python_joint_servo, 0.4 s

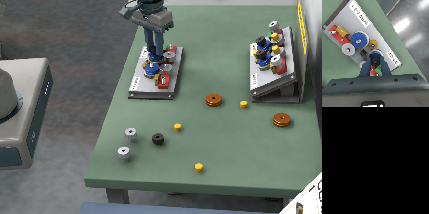R joints -62 39 -37 110 35 42 138, 457 267 59, 0 0 -100, -74 68 0, 24. Torso joints 575. Base. Camera 502 -984 790, -3 80 -60, 100 -2 -7
arm.servo_j([-1.087, 0.681, -0.644, 1.928, 0.603, 0.729, 2.400])
arm.gripper.move(0.024)
torso.move(0.575)
base.move(0.000, 0.000, 0.000)

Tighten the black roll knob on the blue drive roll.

arm.servo_j([-1.023, 0.654, -0.558, 1.927, 0.526, 0.700, 2.126])
arm.gripper.move(0.039)
